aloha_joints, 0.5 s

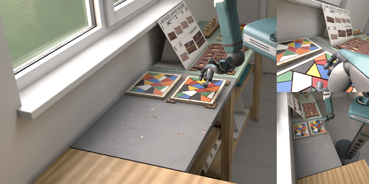R joints -19 78 116 -64 47, 482 179 54, 18 52 -83, 96 -29 2, 24, tips 16 20 106, 16 73 108, 7 44 74. Torso joints 815. Base. Camera -1030 974 866, 85 -28 -44, -34 -94 -8
[-0.324, 1.370, 2.023, -1.111, 0.817, 0.25, 0.016, 0.020, 0.106, 0.016, 0.073, 0.108, 0.007, 0.044, 0.074, 0.815, 0.000, 0.000, 0.000]

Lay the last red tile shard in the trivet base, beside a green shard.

[-0.323, 1.312, 2.073, -1.091, 0.808, 0.24, 0.016, 0.020, 0.106, 0.016, 0.073, 0.107, 0.007, 0.044, 0.074, 0.815, 0.000, 0.000, 0.000]
